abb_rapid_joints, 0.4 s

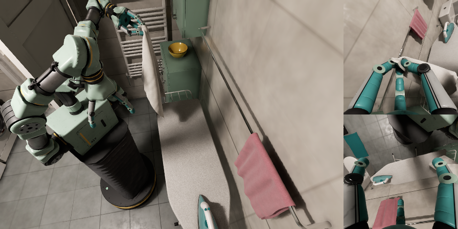R joints 159 -4 -109 50 -92 160 79, 311 38 1512, 0 0 -100, 0 100 0, 142, tips 0 -82 147, 71 41 147, -71 41 147. L joints 167 -19 58 102 7 160 94, 201 374 1622, 95 9 -31, -2 -94 -33, 0, tips 0 8 147, 6 -6 148, -5 -6 148. Torso joints 439. Camera 746 -144 2005, -38 47 -80, 81 58 -4
T_ROB_R: MoveAbsJ [158.7,-4.4,-109.4,50.0,-91.6,160.1,79.0], vmax, fine, tool0;
T_ROB_R: g_MoveTo 142.1;
T_ROB_R: Set_thumb [0.0,-81.8,146.7];
T_ROB_R: Set_index [70.7,40.7,146.7];
T_ROB_R: Set_middle [-70.7,40.7,146.7];
T_ROB_L: MoveAbsJ [166.5,-19.1,57.5,101.7,6.9,159.6,93.7], vmax, fine, tool0;
T_ROB_L: g_MoveTo 0.1;
T_ROB_L: Set_thumb [0.0,7.9,147.3];
T_ROB_L: Set_index [5.8,-6.0,147.6];
T_ROB_L: Set_middle [-5.0,-6.2,147.9];
Set_torso [439.1];

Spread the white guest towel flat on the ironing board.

T_ROB_L: g_MoveTo 40.4;
T_ROB_L: Set_thumb [0.0,-21.2,127.3];
T_ROB_L: Set_index [-27.1,15.1,116.6];
T_ROB_L: Set_middle [28.4,16.1,116.6];
